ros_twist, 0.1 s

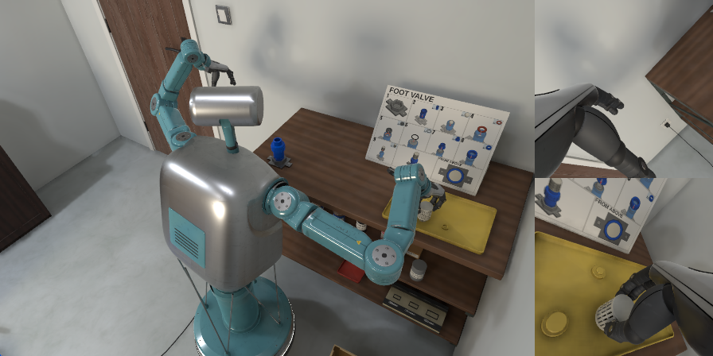R 475 -518 60, 0 0 -100, 85 -53 0, 36, tips 15 20 124, 24 71 126, 6 71 125. L 440 368 261, 0 0 -100, -100 0 0, 96, tips 15 12 123, 21 -106 124, 4 -106 125. Base. Camera -436 -739 999, 51 54 -67, 66 -75 -10

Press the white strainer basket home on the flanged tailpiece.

right_twist: {linear: {x: 0.000, y: 0.000, z: 0.000}, angular: {x: 0.00, y: 0.00, z: 0.00}}
right_gripper: {position: 0.020}
right_thumb: {thumb_x: 0.000, thumb_y: 0.000, thumb_z: 0.000}
right_index: {index_x: 0.000, index_y: 0.000, index_z: 0.000}
right_middle: {middle_x: 0.000, middle_y: 0.000, middle_z: 0.000}
left_twist: {linear: {x: 0.000, y: 0.000, z: 0.000}, angular: {x: 0.00, y: 0.00, z: 0.00}}
left_gripper: {position: 0.096}
left_thumb: {thumb_x: 0.000, thumb_y: 0.000, thumb_z: 0.000}
left_index: {index_x: 0.000, index_y: 0.000, index_z: 0.000}
left_middle: {middle_x: 0.000, middle_y: 0.000, middle_z: 0.000}
cmd_vel: {linear: {x: 0.000, y: 0.000}, angular: {z: 0.00}}
